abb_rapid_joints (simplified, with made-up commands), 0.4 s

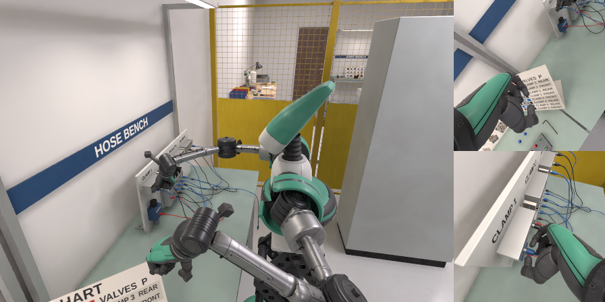R joints 88 14 -82 73 51 -103 157, 612 -62 233, 47 22 -85, -3 -97 -26, 11, tips 17 29 106, 17 66 107, 6 44 69, -10 41 62, -22 40 56. L joints 113 114 -75 111 -69 91 158, 290 480 381, 0 0 -100, -90 43 0, 10, tips 18 -29 106, 18 -65 107, 6 -43 74, -10 -40 65, -21 -39 59. Torso joints 339. Base. Camera 85 887 886, 18 -90 -40, -98 -19 -1
T_ROB_R: MoveAbsJ [88.0,14.1,-82.2,72.8,51.4,-103.4,156.9], v10, fine, tool0;
T_ROB_R: g_MoveTo 10.8;
T_ROB_R: Set_thumb [16.6,29.0,105.9];
T_ROB_R: Set_index [17.4,65.7,107.4];
T_ROB_R: Set_middle [6.3,44.0,69.2];
T_ROB_R: Set_ring [-10.3,40.9,61.9];
T_ROB_R: Set_little [-21.6,39.7,55.9];
T_ROB_L: MoveAbsJ [113.0,113.7,-75.0,111.3,-69.0,90.5,157.9], v10, fine, tool0;
T_ROB_L: g_MoveTo 10.3;
T_ROB_L: Set_thumb [17.6,-28.9,106.0];
T_ROB_L: Set_index [17.6,-65.5,107.5];
T_ROB_L: Set_middle [6.0,-43.1,74.2];
T_ROB_L: Set_ring [-9.6,-40.4,65.5];
T_ROB_L: Set_little [-21.1,-38.9,59.3];
Set_torso [338.9];
Set_base [0.0,0.0,0.0];

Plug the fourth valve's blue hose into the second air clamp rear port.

T_ROB_R: MoveAbsJ [89.0,18.4,-81.3,78.0,56.4,-102.4,151.2], v60, fine, tool0;
T_ROB_R: g_MoveTo 10.6;
T_ROB_R: Set_thumb [17.5,29.0,105.9];
T_ROB_R: Set_index [16.9,65.1,107.1];
T_ROB_R: Set_middle [6.2,43.7,74.1];
T_ROB_R: Set_ring [-10.3,40.8,65.2];
T_ROB_R: Set_little [-21.4,39.4,58.8];
T_ROB_L: MoveAbsJ [113.0,113.6,-74.8,111.3,-69.0,90.7,158.0], v10, fine, tool0;
T_ROB_L: Set_thumb [17.2,-28.3,106.3];
T_ROB_L: Set_index [17.2,-65.8,107.3];
T_ROB_L: Set_middle [6.0,-43.2,74.4];
T_ROB_L: Set_ring [-9.6,-40.5,65.0];
T_ROB_L: Set_little [-20.9,-38.9,59.3];
Set_base [0.3,-0.1,0.0];
